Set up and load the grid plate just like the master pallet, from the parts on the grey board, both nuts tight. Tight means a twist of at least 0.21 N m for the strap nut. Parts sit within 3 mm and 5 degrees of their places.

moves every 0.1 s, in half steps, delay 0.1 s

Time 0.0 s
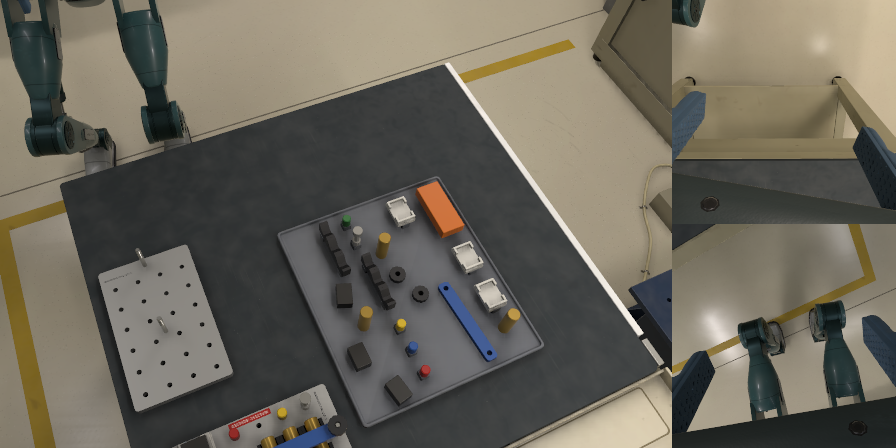C559 R365683455502600501402502481110e298657462 L475690538500600502598499519110e423648487

hold
B500501498
B500504494
B500507488
B499511481
B499515475
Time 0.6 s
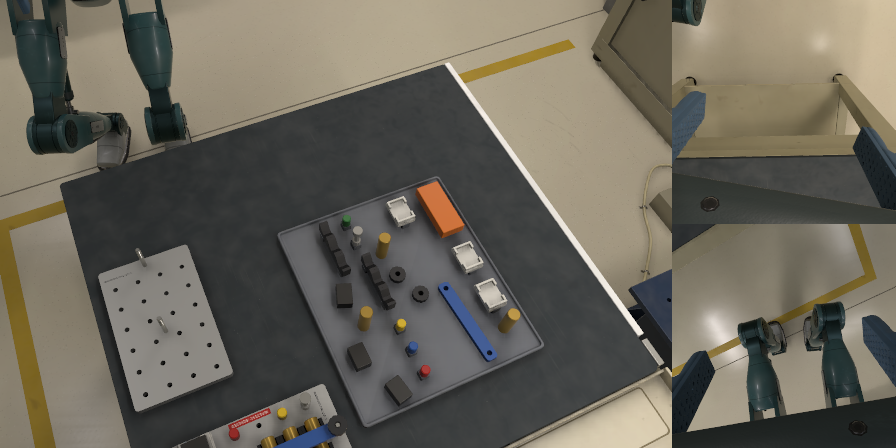C559 R365683455502600501401502484110e298657463 L476690535500600502599499517110e423648486

B499518469
B500521463
B500524458
B499527454
B499529450
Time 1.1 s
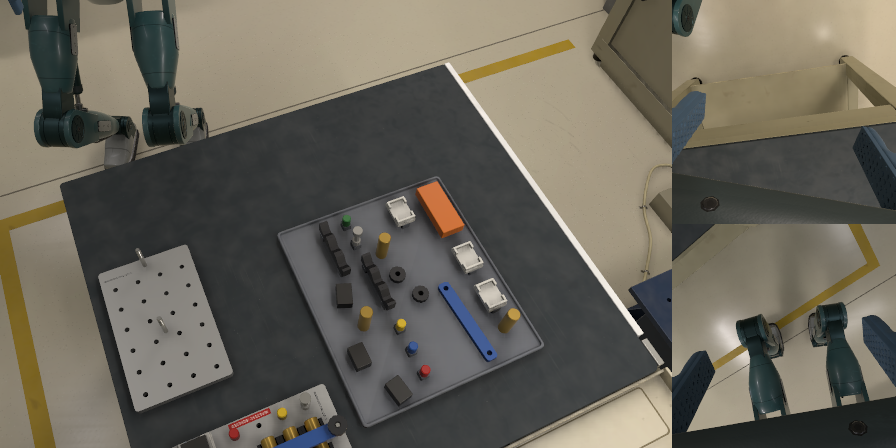C559 R362683456502600501400502497110e296657473 L483690521501600502600499503110e423648479

B500532445
B500534442
B500535439
B500536437
B500538435
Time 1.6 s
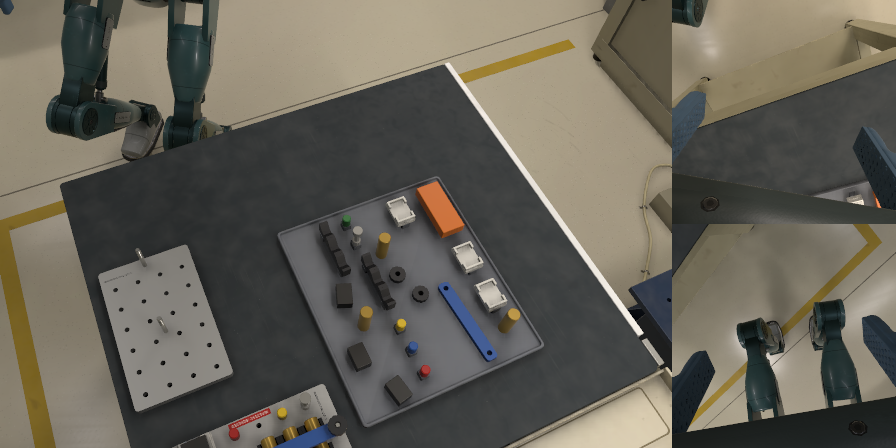C559 R357683460502600500402502519110e297657489 L490690497501600502598499481110e422648469

B500539434
B500539433
B500538433
B500538434
B500537436
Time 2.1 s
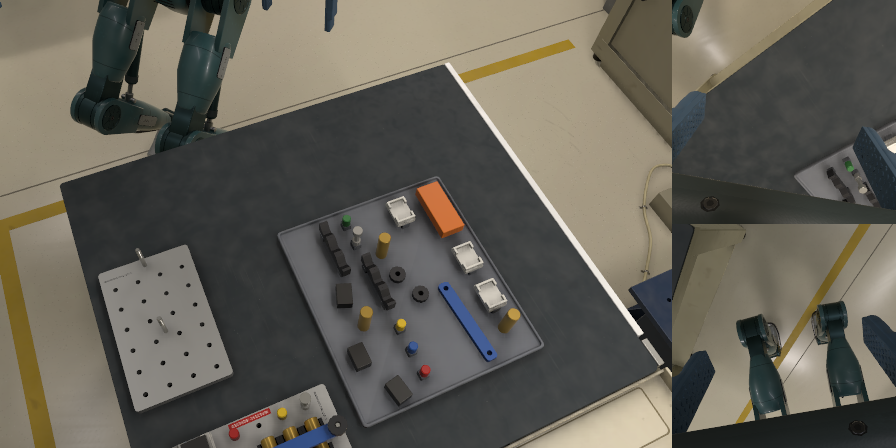C559 R353683465502600500410502543110e302657508 L490690467501600501590499457110e419648457

B499537437
B499535439
B500533442
B500531447
B500529451
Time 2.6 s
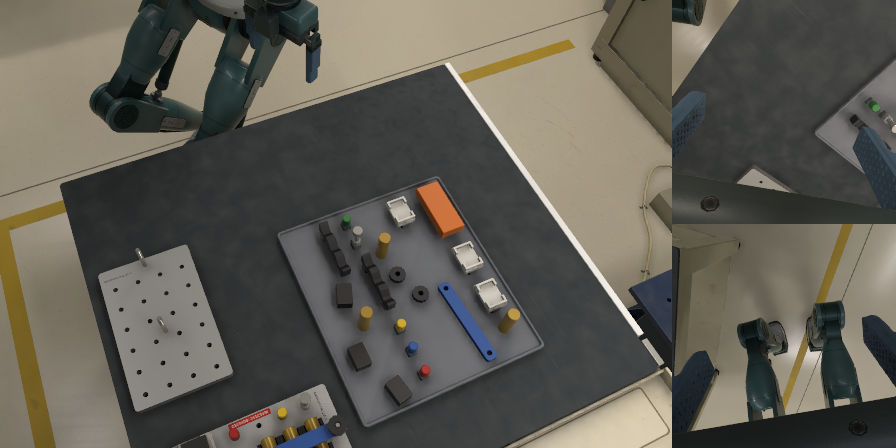C559 R350683470502600499422502563110e311657525 L485690441501600501578499438110e412648448

B499526455
B499523459
B499520465
B500517471
B500514476
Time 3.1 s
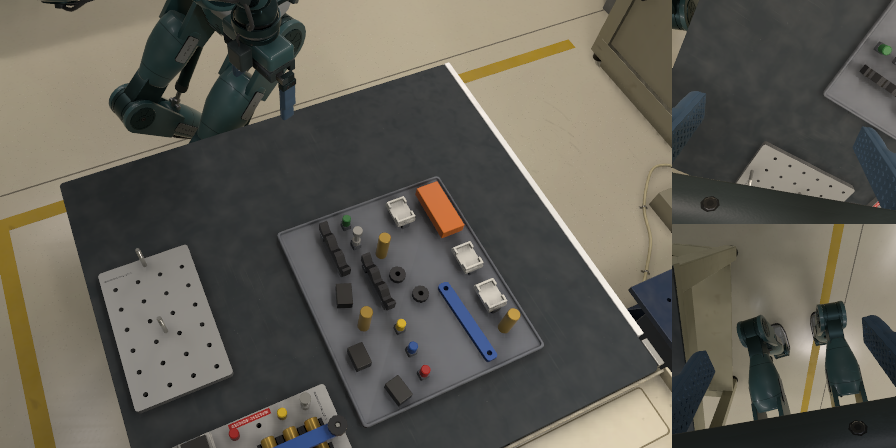C559 R349683474502600499433502574110e319657535 L477690424502600501567499426110e407648442

B500510482
B499506489
B499503495
hold
hold
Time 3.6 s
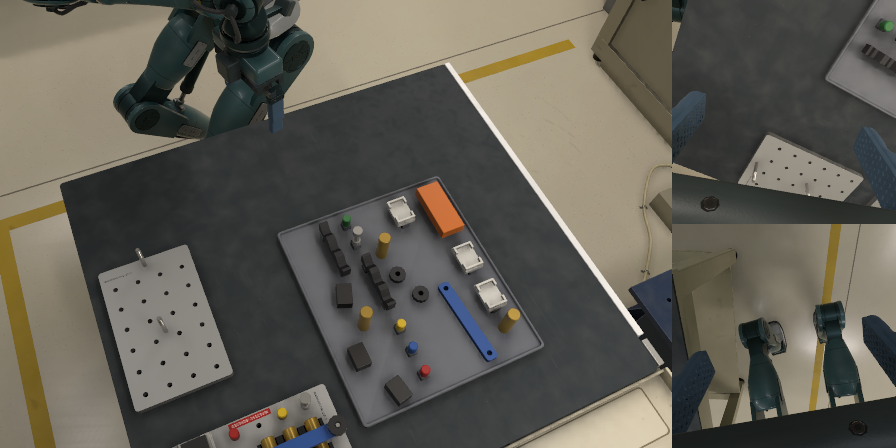C559 R349683475502600499437502577110e323657538 L475690419502600501564499423110e404648440

hold
R500506500e500506500 L500506500e500506500
R500520500e500520500 L500520500e500520500
R500536500e500536500 L500536500e500536500
R500548500e498546501 L500548500e499546498
R500552500e498548501 L500552500e499548498
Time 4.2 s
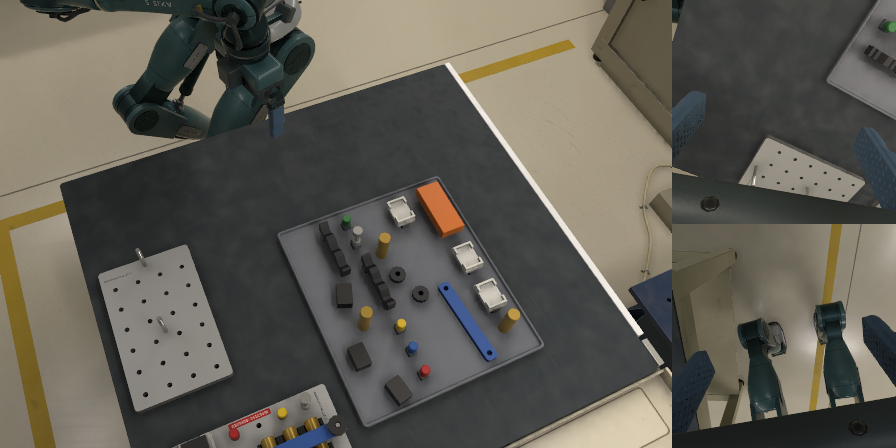C559 R349687475502600499437502577110e323662538 L475694419502600501564499423110e404652440

R500548500e498546501 L500548500e499546498
R500542500e500542500 L500542500e500542500
R500540500e500540500 L500542500e500540500
R500538500e500538500 L500538500e500538500
R500534500e500536500 L500534500e501536502
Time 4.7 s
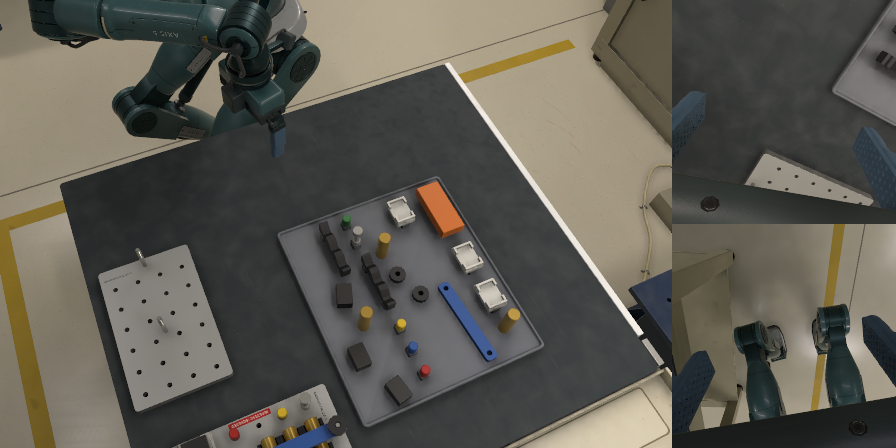C559 R349700475502600499437502577110e322674538 L475707419501600501564499423110e404664440

R500524500e503530498 L500524500e502530503
hold
hold
R500500500
hold
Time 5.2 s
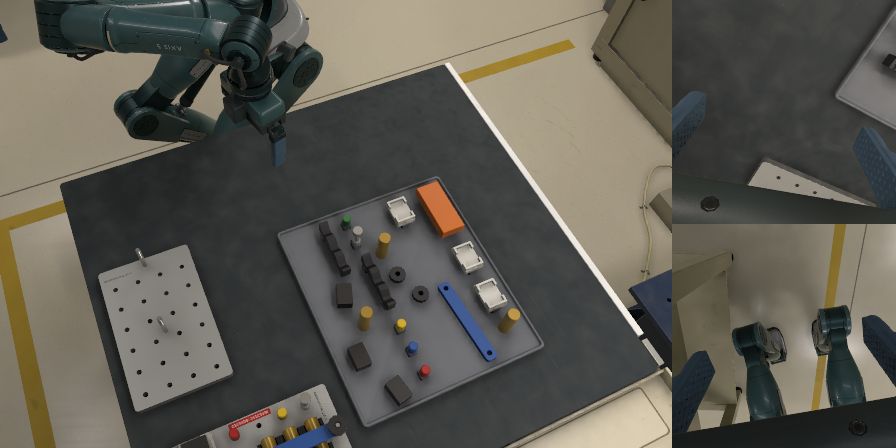C559 R349705475502600499437502577110e323680538 L475712419502600500564499423110e405670440

hold
L504502500500504500460
L508504497499508498460
L511508495501514497460
L516510492500520496500
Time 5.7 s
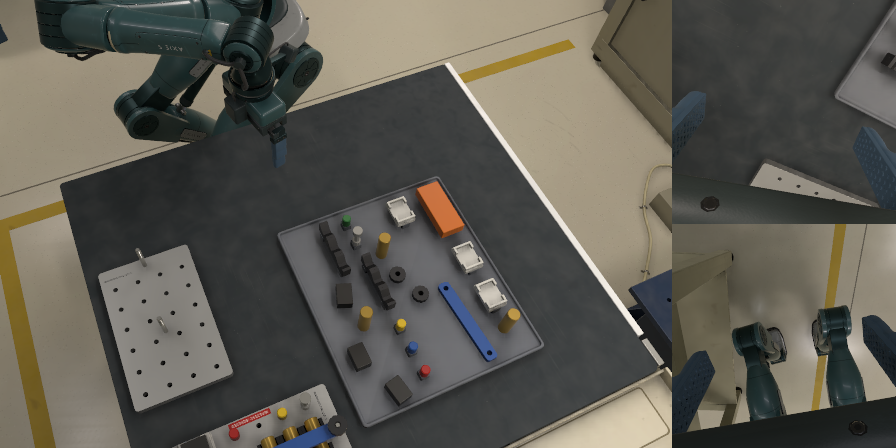C559 R349705475502600499437502577110e323680538 L475713419502600500561499421110e405670440

L522512491498526497500
L527514490497530495460
L526516489499532494460
L524516490499532494460
L524516490499532494460
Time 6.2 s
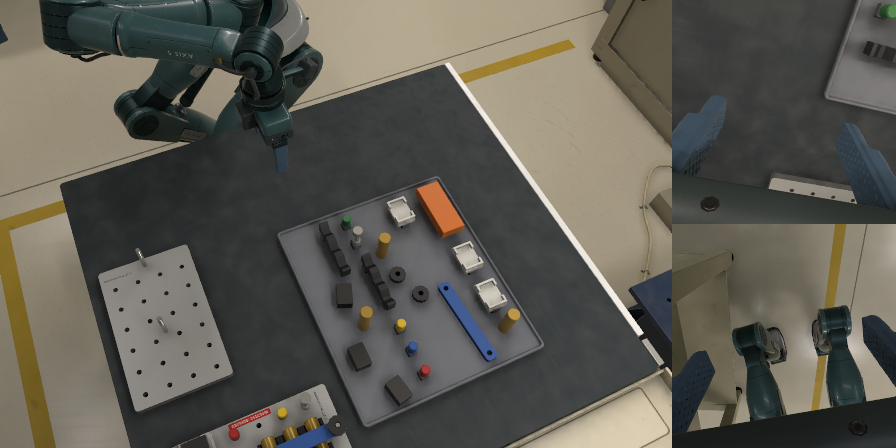C559 R349705475502600499437502577110e323680538 L482716417506600498540496408078e408668437

L526516489499532494465
L524516490499532494500
L524514490499530494500
L526514489499532494500
L526514489499532494500
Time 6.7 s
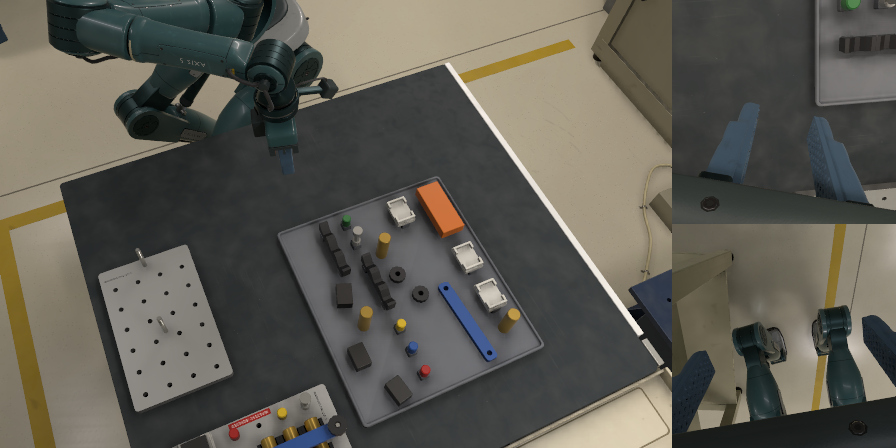C559 R349705475502600499437502577110e323680538 L489720414510599495511494401034e412665435

L526516489499532494500
L525516487497532495500
L525516487497532495500e522482493
L523516488499532494500
L523516488499532494500
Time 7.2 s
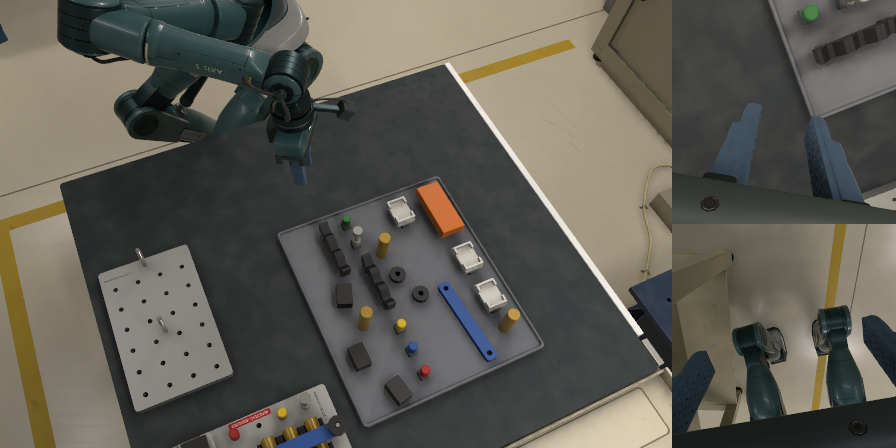C559 R349705475502600499437502577110e323680538 L496725411513599490479492402034e417662432

L523516488499532494500
L524516490499530494500
L524516490499530494500
L524516490499532494500
L526514489497532495500
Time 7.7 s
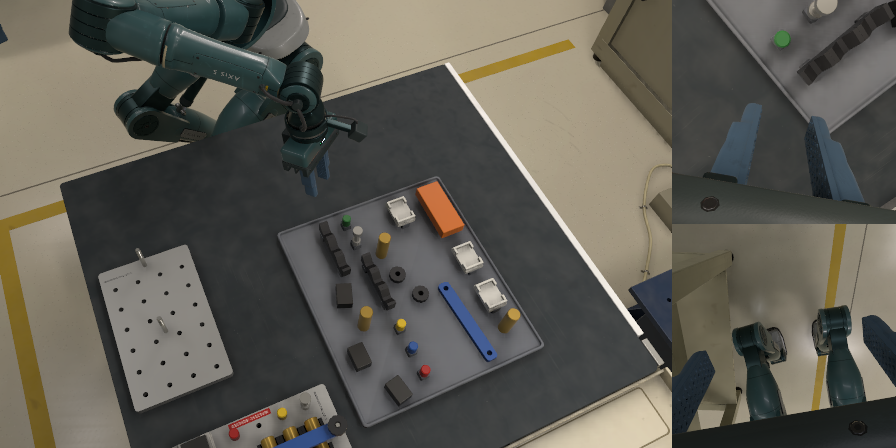C559 R349705475502600499437502577110e323680538 L503729408514598485451493413034e424659430

L526514489497532495500
L523516488499532494500
L523516488499532494500
L525514487499532494500
L525514487499532494500
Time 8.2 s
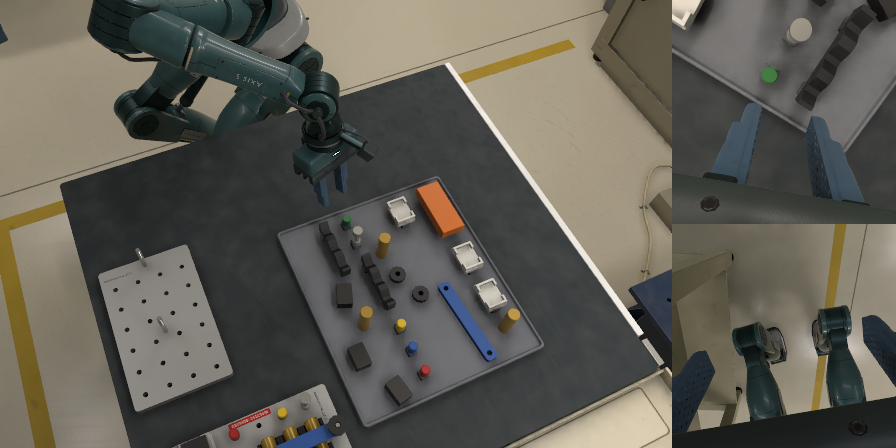C559 R349705475502600499437502577110e323680538 L510734404514597478427495432034e433655427

L521514489499532494500
L520514490498526497500
L516512492498522497500
L513508494500516496500
L508504497501510497500
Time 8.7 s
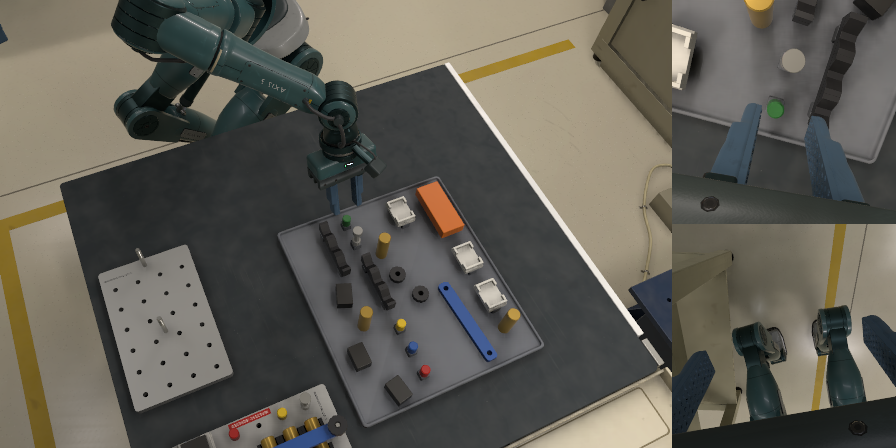C559 R349705475502600499437502577110e323680538 L516737401511596474411498454034e442653425

hold
L502500499
hold
hold
hold
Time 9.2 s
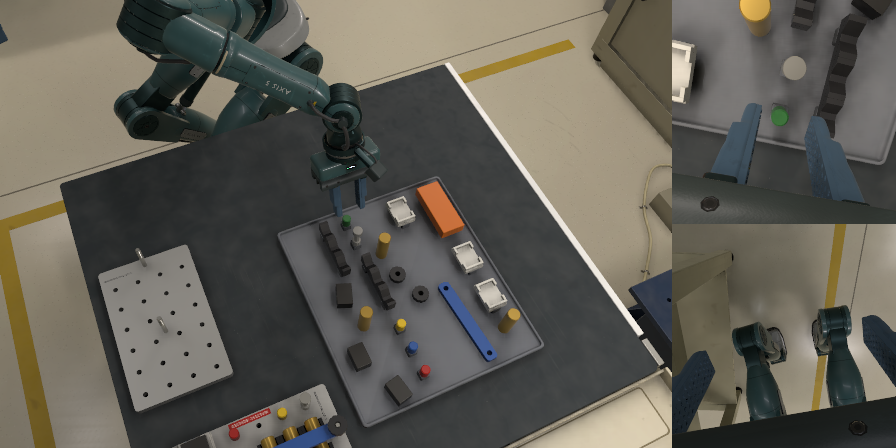C559 R349705475502600499437502577110e323680538 L517738401511596474409499458034e443653424

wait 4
L500504500500502500494
L501510502
L499520503
L498526501e514500496
L498534501
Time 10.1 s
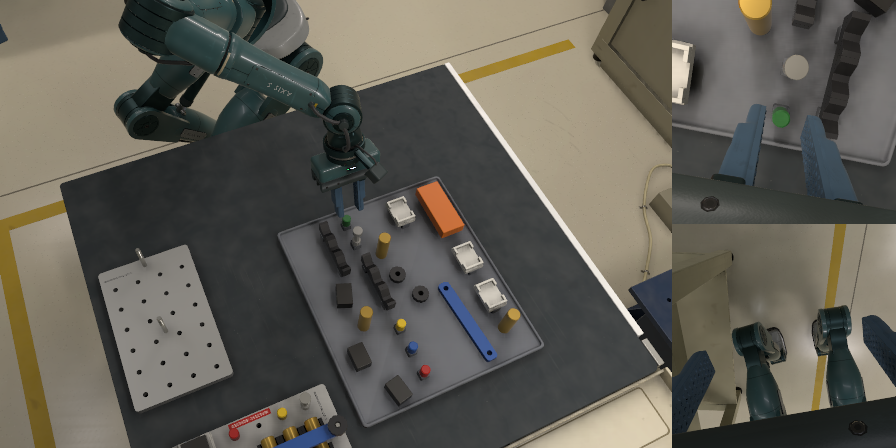C559 R349705475502600499437502577110e323680538 L517740401511596473409499459028e444653424

L499538503501500502500
L500536504503500501500
L499530503
L499520503
L498514501
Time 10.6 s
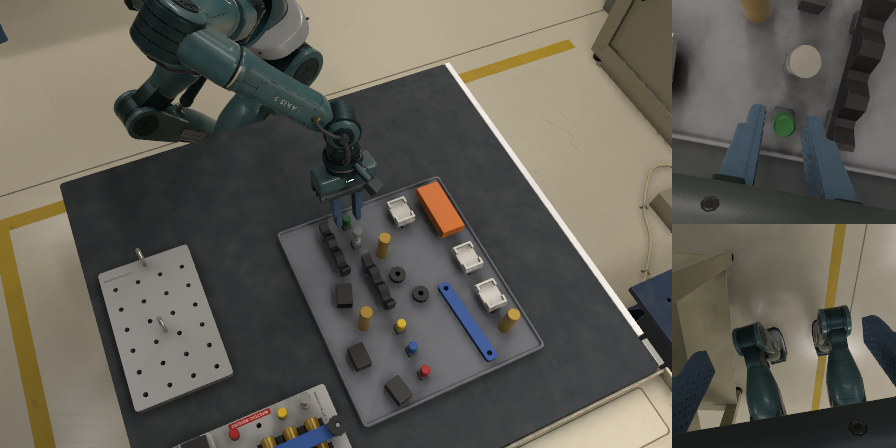C559 R349705475502600499437502577110e323680538 L517749401511596475409499459028e448655421

hold
L500502500
hold
hold
L500500500500500500472
hold
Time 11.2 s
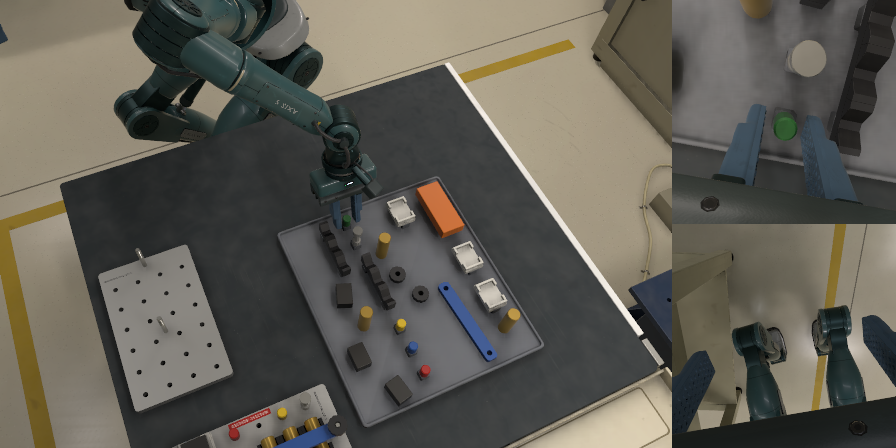C559 R349705475502600499437502577110e323680538 L517751402511596475409499459027e449655421

hold
hold
hold
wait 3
L500490500
L500480500
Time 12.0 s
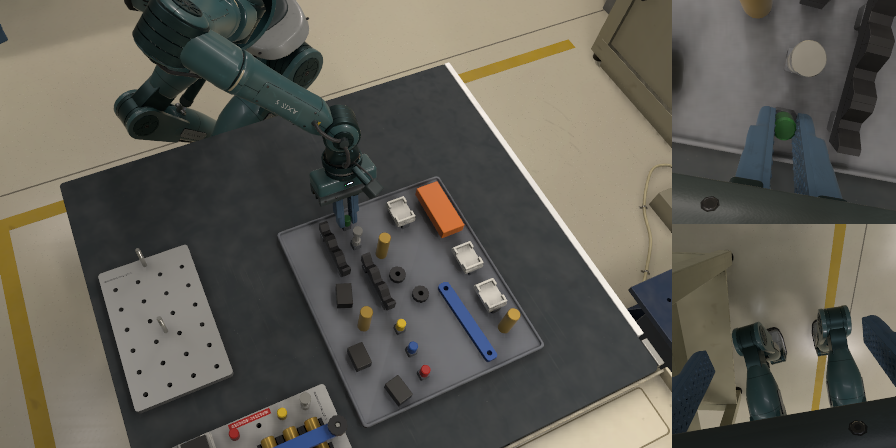C559 R349705475502600499437502577110e323680538 L517751402511596475409499459014e449655421

L499466498
L495456496
L482452478
L467460459
L457476447
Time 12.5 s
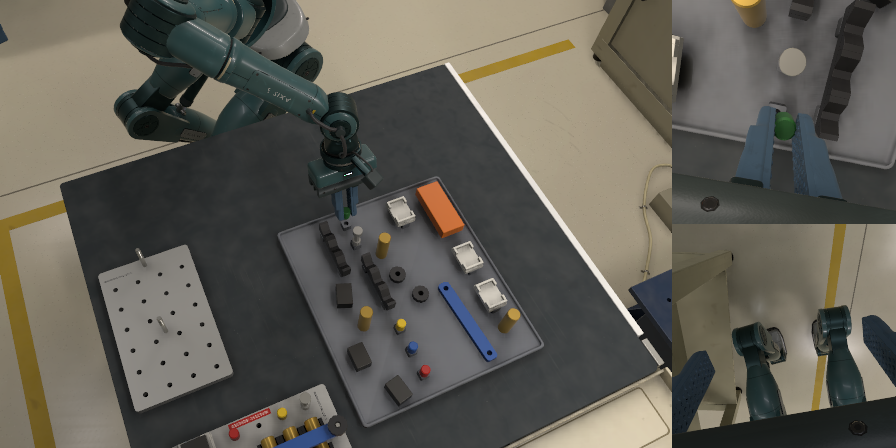C559 R349705475502600499437502577110e323680538 L515742400511596474409499459014e443653424

L454492442
L452502438
L450504435
L448504436
L447504439
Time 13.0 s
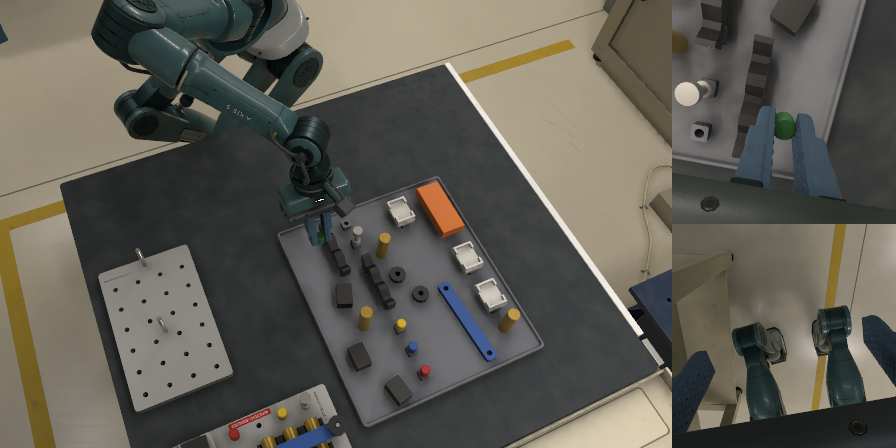C559 R349705475502600499437502577110e323680538 L503739383511596475409500459014e432658424

L447502439
L446500437
L449498437
L451500441
L452502438
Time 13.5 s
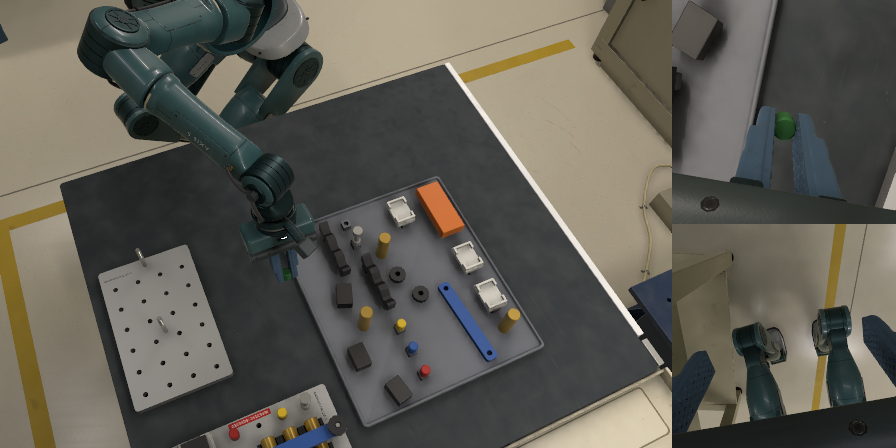C559 R349705475502600499437502577110e323680538 L489739366511596475409500459014e426665423

L452502435
L450502435
L446500437
L446498437
L449500437
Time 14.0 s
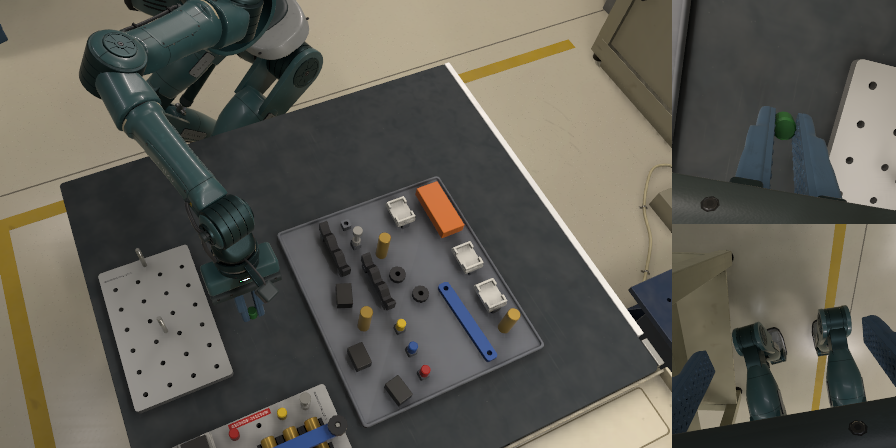C559 R349705475502600499437502577110e323680538 L475740348511596475409500459014e424674420

L450506439
L453512444
L466524460
L481536477
L491534489
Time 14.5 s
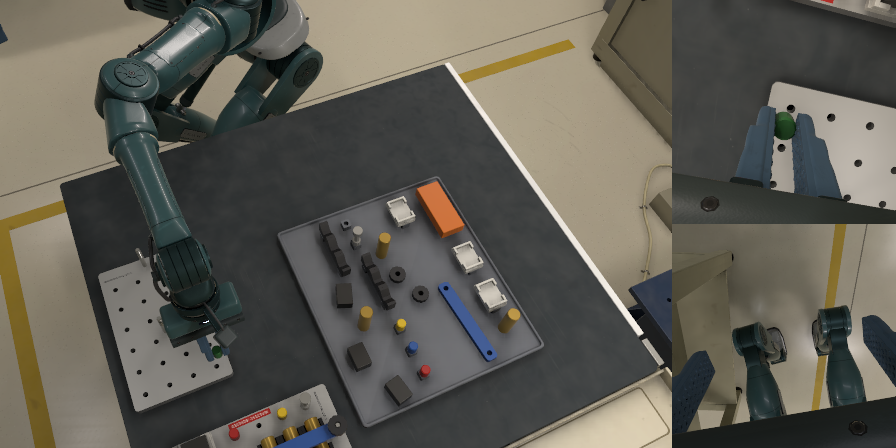C559 R349705475502600499437502577110e323680538 L463742333511596475409500459014e428683415

L499524498
hold
hold
L500500500
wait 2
L500502500
L500504500
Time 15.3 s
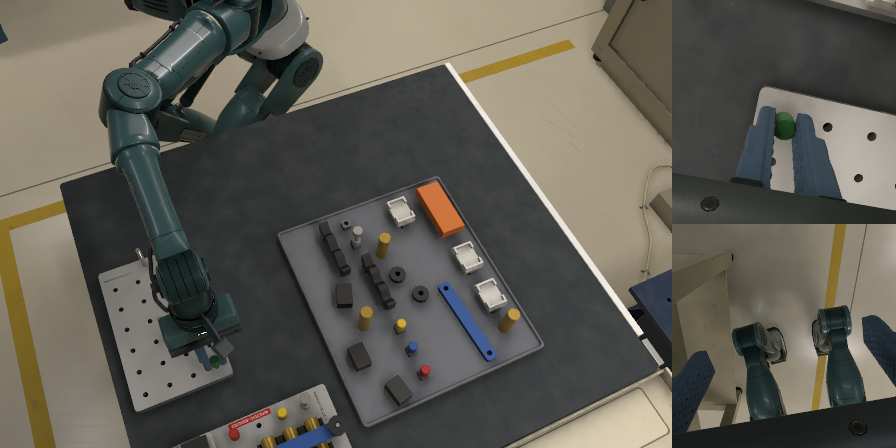C559 R349705475502600499437502577110e323680538 L462748332511596475409499459014e428686414

L500506500
L501506502
L500506500
L499506498
L500508500
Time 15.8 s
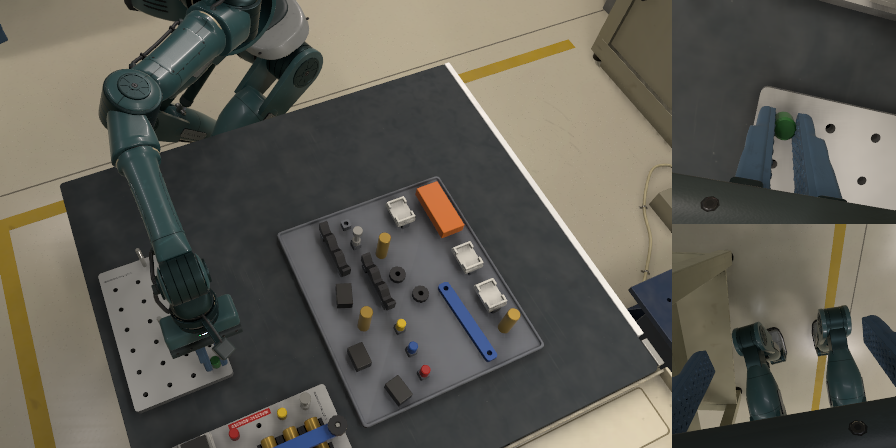C559 R349705475502600499437502577110e323680538 L462749332511596475409499459014e428687414

L499508503
L498510501
L500508500
L500506500
L500506500
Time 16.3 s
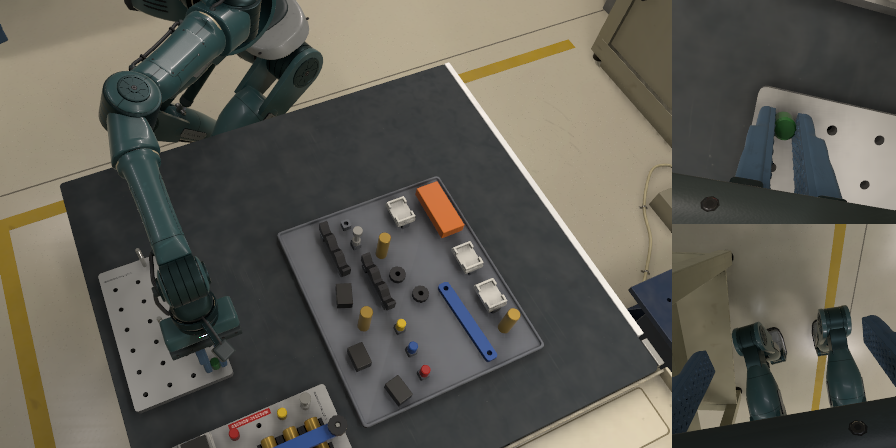C559 R349705475502600499437502577110e323680538 L462751332511596475409499459014e428688414

hold
hold
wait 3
L500500500500500500514
hold
hold
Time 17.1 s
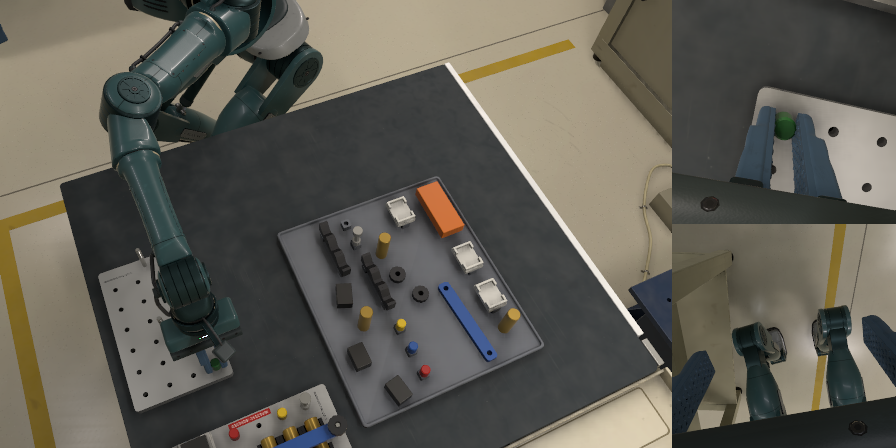C559 R349705475502600499437502577110e323680538 L462752332511596475409499459018e428688414

hold
hold
hold
L500490500500500500504
L502480499
L500466500
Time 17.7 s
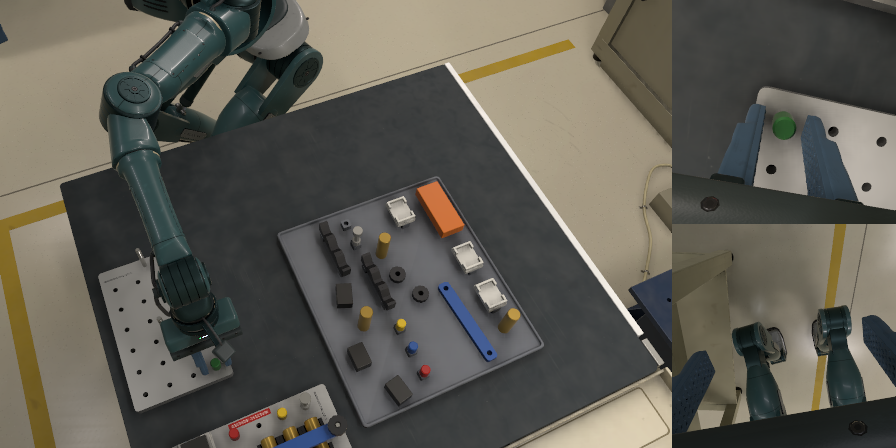C559 R349705475502600499437502577110e323680538 L462751332511596475409499459030e428688414

L503454501
L508444509
L519442519
L534456535504500502500
L549474547509500504500
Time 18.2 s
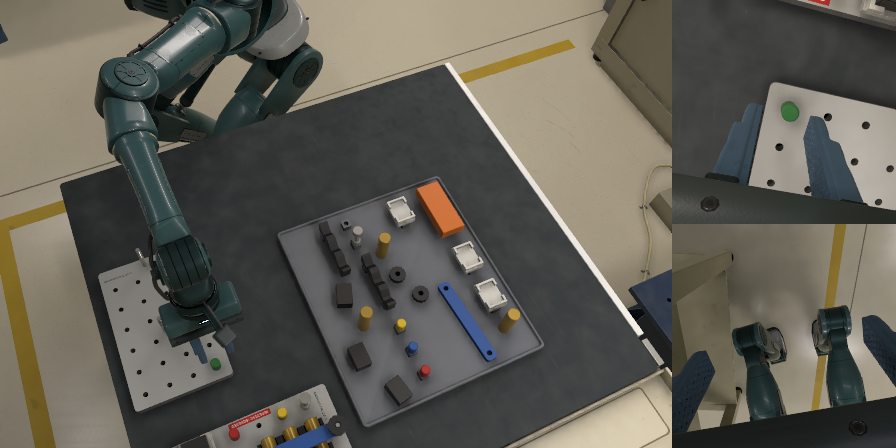C559 R349705475502600499437502577110e323680538 L464739334511596474409499459032e428680416

L556488552509500504500e511464507
L556494552507500503500
L556496552507500503500
L555496550508500502500
L556496552508500502500
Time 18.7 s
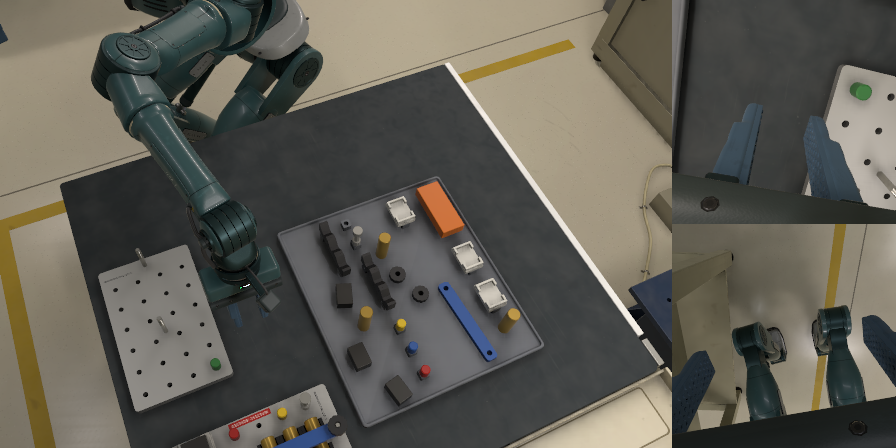C559 R349705475502600499437502577110e323680538 L478735348507598481409499459032e430671418

L556496555506500501500
L556496555507500503500
L557496554507500503500
L557496554508500502500
L557496554507500500500
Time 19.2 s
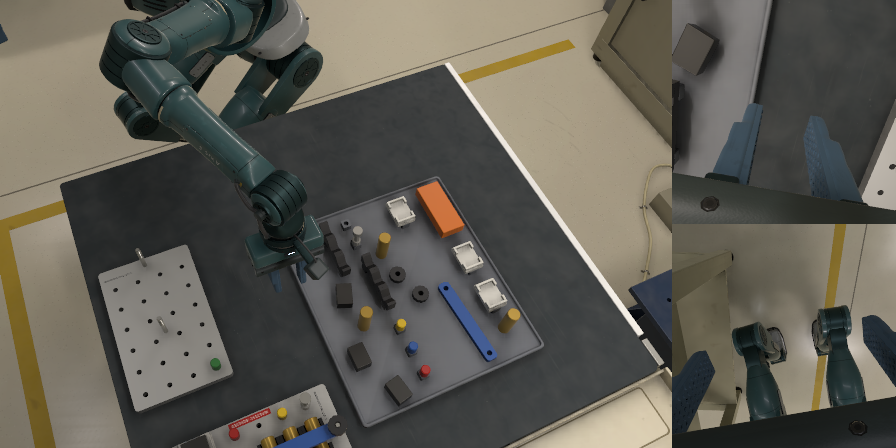C559 R349705475502600499437502577110e323680538 L493734363505599487409499459032e435665419

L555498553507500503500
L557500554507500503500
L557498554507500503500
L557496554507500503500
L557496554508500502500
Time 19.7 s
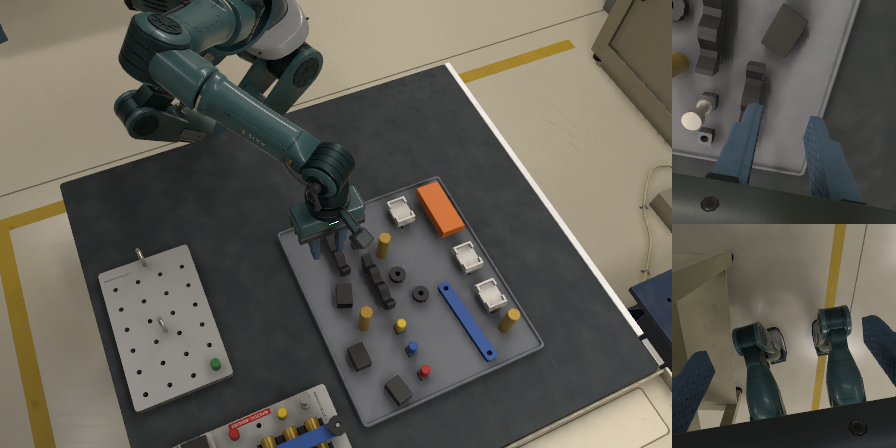C559 R349705475502600499437502577110e323680538 L509733378502600493409499459032e444661418

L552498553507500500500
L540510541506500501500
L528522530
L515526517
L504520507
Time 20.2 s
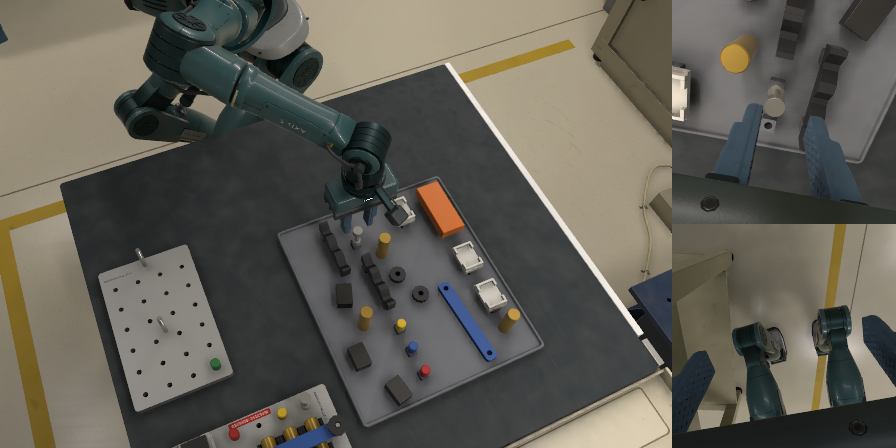C559 R349705475502600499437502577110e323680538 L521735391500600498409499460032e452660417

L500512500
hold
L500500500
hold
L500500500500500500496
